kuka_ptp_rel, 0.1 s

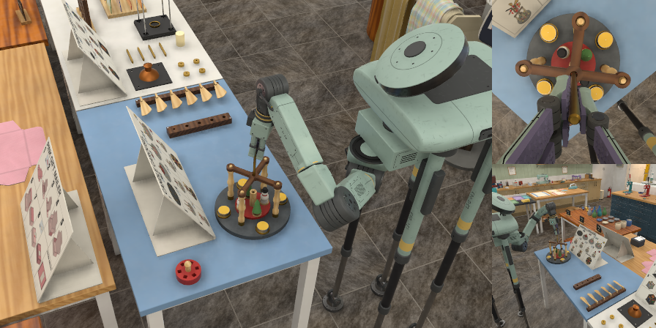R joints -45 112 47 112 55 110 139, 548 -119 268, 10 -10 -99, -67 -74 1, 7. Torso joints 615. Base. Camera 1081 1018 1430, -29 -66 -70, -92 38 2

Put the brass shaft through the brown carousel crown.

PTP_REL {A1 -0.44, A2 0.10, A3 0.36, A4 0.44, A5 -0.05, A6 -0.62, A7 0.20}
GRIP(0.3)
